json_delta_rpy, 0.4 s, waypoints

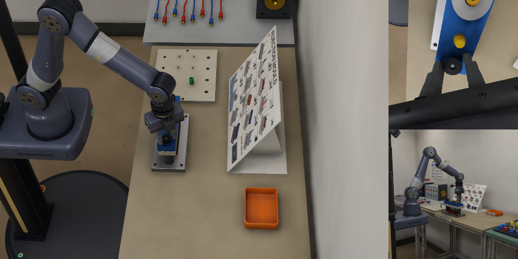R 471 -107 139, -1 0 -100, 84 54 -1, 34. Base. Camera 698 -1220 1523, -8 64 -77, 100 8 -4

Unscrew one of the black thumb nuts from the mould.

{"arm": {"position": {"x": -0.5, "y": -0.2, "z": 0.0}, "rotation": {"roll": -0.3, "pitch": -0.4, "yaw": -51.9}}}
